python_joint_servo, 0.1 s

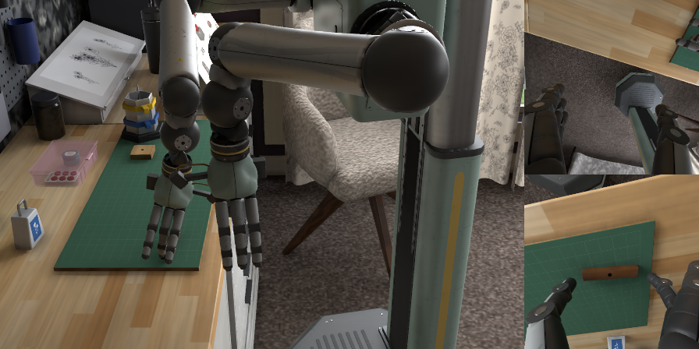R joints 96 -4 -117 90 -65 -5 113, 489 62 44, 18 -3 -98, 31 95 2, 105, tips 0 -63 145, 23 103 129, 0 60 147, -23 102 129. L joints 138 69 -131 134 -82 14 -120, 379 341 215, 0 0 -100, 0 -100 0, 126, tips 0 76 145, 23 -74 147, 0 -74 147, -23 -74 147. Torso joints 684. Base. Camera 470 1270 841, -13 -86 -49, -99 17 -3
right.servo_j([1.667, -0.075, -2.041, 1.580, -1.138, -0.087, 1.967])
right.gripper.move(0.105)
right.move_thumb(0.000, -0.063, 0.145)
right.move_index(0.023, 0.103, 0.129)
right.move_middle(0.000, 0.060, 0.147)
right.move_ring(-0.023, 0.102, 0.129)
left.servo_j([2.402, 1.196, -2.291, 2.332, -1.433, 0.248, -2.094])
left.gripper.move(0.126)
left.move_thumb(0.000, 0.076, 0.145)
left.move_index(0.023, -0.074, 0.147)
left.move_middle(0.000, -0.074, 0.147)
left.move_ring(-0.023, -0.074, 0.147)
torso.move(0.684)
base.move(0.000, 0.000, 0.000)

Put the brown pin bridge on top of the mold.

right.servo_j([1.650, -0.076, -2.052, 1.569, -1.127, -0.099, 1.958])
right.gripper.move(0.106)
right.move_thumb(0.000, -0.062, 0.145)
right.move_index(0.023, 0.102, 0.129)
right.move_middle(0.000, 0.061, 0.147)
